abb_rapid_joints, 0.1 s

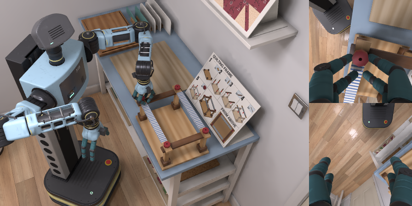R joints -12 125 34 122 129 -87 -45, 360 -251 1137, 0 0 -100, 0 100 0, 112, tips 19 -66 131, 19 66 131, -19 66 131, -19 -66 131. L joints 88 47 -82 118 92 -97 -51, 406 140 1009, 0 0 -100, 53 85 0, 25, tips 19 20 131, 19 -21 131, -19 -12 128, -19 12 128. Torso joints 709. Base. Camera 832 -851 2259, -23 61 -76, 93 36 1
T_ROB_R: MoveAbsJ [-11.8,124.8,34.4,122.2,128.8,-86.7,-44.7], vmax, fine, tool0;
T_ROB_R: g_MoveTo 111.7;
T_ROB_R: Set_thumb [18.6,-65.9,131.2];
T_ROB_R: Set_index [18.6,65.7,131.2];
T_ROB_R: Set_middle [-18.6,65.7,131.2];
T_ROB_R: Set_ring [-18.6,-65.7,131.2];
T_ROB_L: MoveAbsJ [88.2,46.8,-82.0,117.6,92.0,-96.6,-51.4], vmax, fine, tool0;
T_ROB_L: g_MoveTo 25.5;
T_ROB_L: Set_thumb [18.7,20.3,131.1];
T_ROB_L: Set_index [18.6,-21.3,131.2];
T_ROB_L: Set_middle [-18.6,-12.1,128.4];
T_ROB_L: Set_ring [-18.6,12.3,128.3];
Set_torso [708.8];
Set_base [0.0,0.0,0.0];

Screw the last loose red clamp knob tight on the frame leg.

T_ROB_R: MoveAbsJ [-11.8,124.8,34.4,122.3,128.8,-86.7,-44.7], vmax, fine, tool0;
T_ROB_L: MoveAbsJ [87.5,45.9,-81.0,119.4,91.6,-97.1,-85.9], vmax, fine, tool0;
T_ROB_L: g_MoveTo 10.2;
T_ROB_L: Set_thumb [18.7,10.6,128.2];
T_ROB_L: Set_index [18.6,-7.6,126.8];
T_ROB_L: Set_middle [-18.6,-9.4,127.7];
T_ROB_L: Set_ring [-18.6,9.6,127.5];
Set_base [-0.1,0.1,0.0];
